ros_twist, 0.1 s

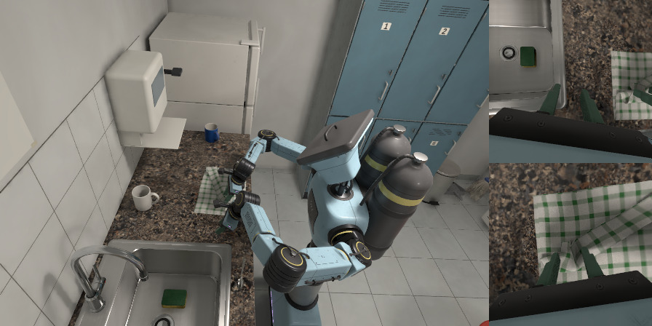R 459 -169 43, 37 2 -93, 7 -100 1, 41. L 473 60 117, 45 -12 -89, -26 -97 0, 38. Camera 453 773 1064, -5 -76 -65, -100 0 8

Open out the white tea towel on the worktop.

right_twist: {linear: {x: 0.092, y: 0.013, z: 0.108}, angular: {x: 0.00, y: 0.00, z: -0.09}}
right_gripper: {position: 0.041}
left_twist: {linear: {x: 0.000, y: 0.000, z: 0.000}, angular: {x: 0.00, y: 0.00, z: 0.00}}
left_gripper: {position: 0.038}
